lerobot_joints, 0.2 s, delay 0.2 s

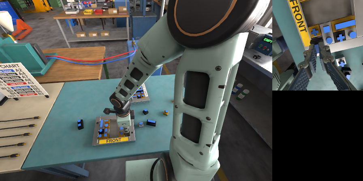R joints 3 17 40 141 -24 28 -35, 276 164 99, -1 -1 -100, 100 3 -1, 8. Torso joints 415. Base. Camera 0 129 702, 69 -6 -72, -8 -100 0
{"j1.pos": 3.1, "j2.pos": 17.4, "j3.pos": 39.7, "j4.pos": 141.1, "j5.pos": -23.8, "j6.pos": 28.0, "j7.pos": -35.2, "grip.pos": 6, "t1.pos": 414.6, "forward.pos": 0.0, "left.pos": 0.0, "turn_left.pos": 0.0}

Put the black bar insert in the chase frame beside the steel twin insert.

{"j1.pos": -0.5, "j2.pos": 20.5, "j3.pos": 35.5, "j4.pos": 141.6, "j5.pos": -28.8, "j6.pos": 24.9, "j7.pos": -31.0, "grip.pos": 0, "t1.pos": 414.6, "forward.pos": 0.0, "left.pos": 0.2, "turn_left.pos": 0.0}
